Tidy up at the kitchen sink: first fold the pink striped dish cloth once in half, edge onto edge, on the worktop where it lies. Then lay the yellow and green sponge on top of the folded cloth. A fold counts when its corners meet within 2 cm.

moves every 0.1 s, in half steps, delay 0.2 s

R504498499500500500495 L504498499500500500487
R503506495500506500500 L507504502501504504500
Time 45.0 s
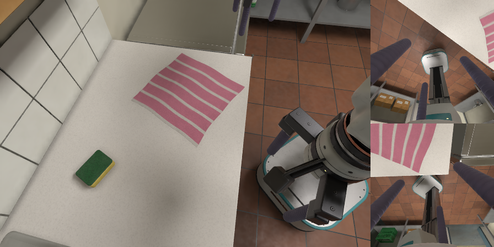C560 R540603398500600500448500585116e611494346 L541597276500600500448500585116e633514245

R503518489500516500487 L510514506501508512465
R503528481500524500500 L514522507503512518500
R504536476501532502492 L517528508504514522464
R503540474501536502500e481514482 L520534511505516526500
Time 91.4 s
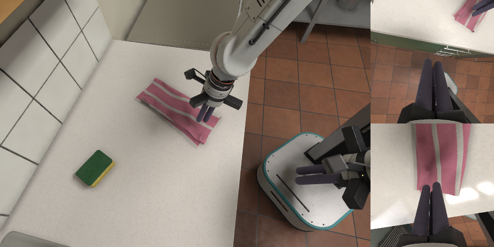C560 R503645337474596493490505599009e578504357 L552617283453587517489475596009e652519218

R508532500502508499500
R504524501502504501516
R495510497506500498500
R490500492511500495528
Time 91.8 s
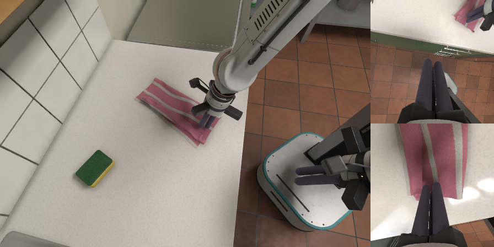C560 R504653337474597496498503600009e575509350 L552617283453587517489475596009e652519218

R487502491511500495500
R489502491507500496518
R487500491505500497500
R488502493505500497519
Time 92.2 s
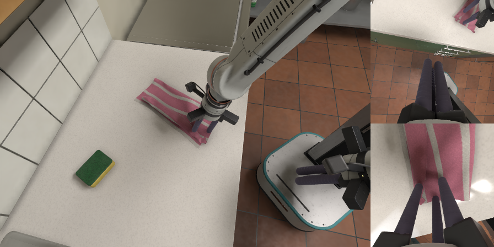C560 R502654335477597503498497600045e575512342 L552617283453587517489475596009e652519218

R485500492504500499500
R487502491504500499518
R487500491504500499500
R490502492
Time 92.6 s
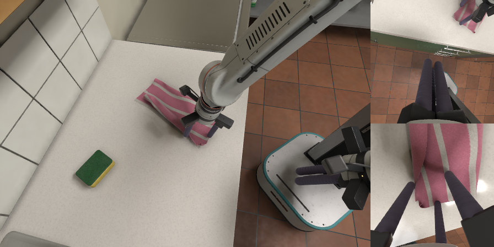C560 R498653333480598507498493600079e575515338 L552617283453587517489475596009e652519218

R493502496504500499500
R496498499504500499500
R498476501
R499452504500500500490
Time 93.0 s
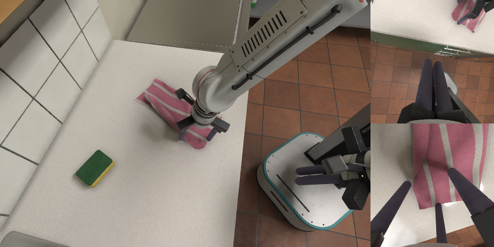C560 R496653331482598510498489599089e574518335 L552617283453587517489475596009e652519218

R489444522497502503488
R476454542493506504466
R461474564493512504500
R449490578491514506477
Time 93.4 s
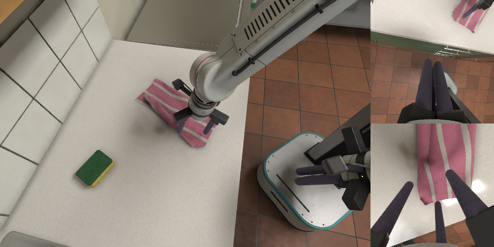C560 R494644334480598509500491600069e577514337 L552617282453587517489475596009e652519218

R445498581491514506500
R448496583491514506474
R450494582491514506500
R451494578490514509483
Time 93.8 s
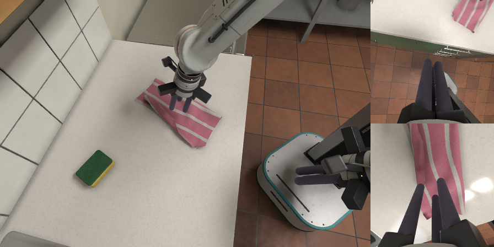C560 R483643351478597505510497599028e571512350 L552617283453587517489475596009e652519218

R458496567491512506500
R469496552495510505500
R485496527
R498496507
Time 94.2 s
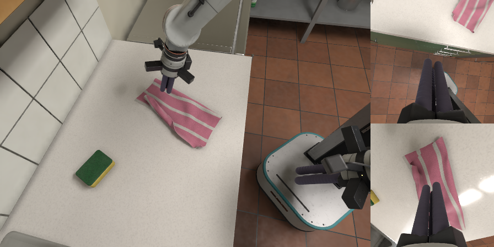C560 R472642368474596501520505598009e564514365 L552617283453587517489475596009e652519218

hold
hold
hold
L502498501
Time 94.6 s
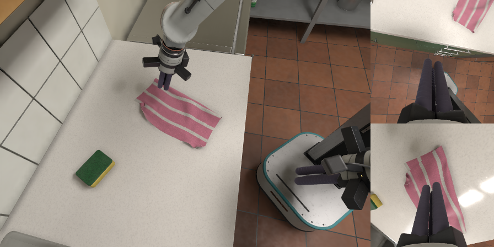C560 R471642370472596501521505598009e563515367 L552617283453587517489475596009e652519218

hold
hold
hold
hold
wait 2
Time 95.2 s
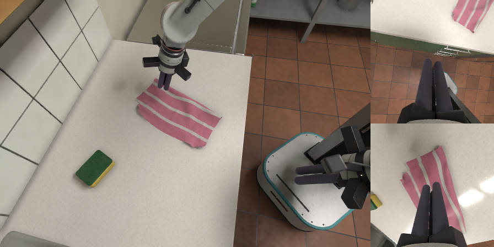C560 R471642370472596501521505598009e563515367 L552617283453587517489475596009e652519218

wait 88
R494498500499510498506
R484498500503520495510
R474500503504526493504
R469502502504530493503
R468502503506532490500
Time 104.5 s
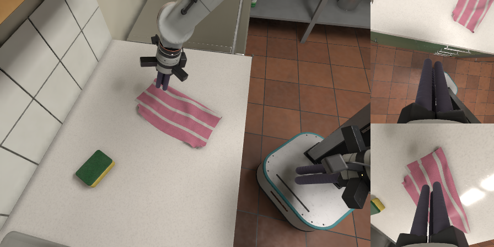C560 R469642370475597503528504596018e561517363 L552617283453587517489475596009e652519218

R469500502506534490516
R469500502504534493500
R469500502504532493508
R469500502506532492500
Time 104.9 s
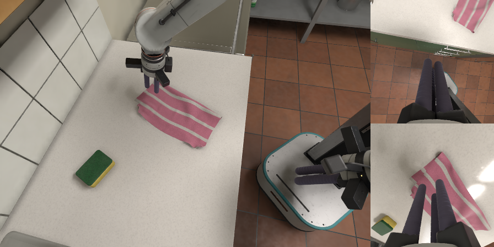C560 R460643371485598513554497584029e554530354 L552617283453587517489475596009e652519218

R469502502506532492505
R475506500504530493500
R480514501503524495500
R490530501501514498500
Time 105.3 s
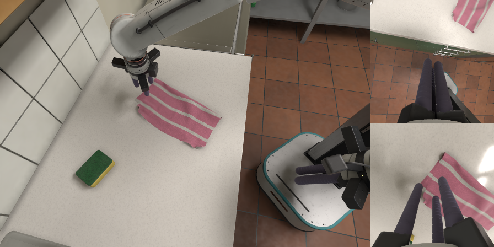C560 R454644371494598519571491570042e548541353 L552617283453587517489475596009e652518218

R500542500
R504540499
R504528499500496500504
R502514501500486500500
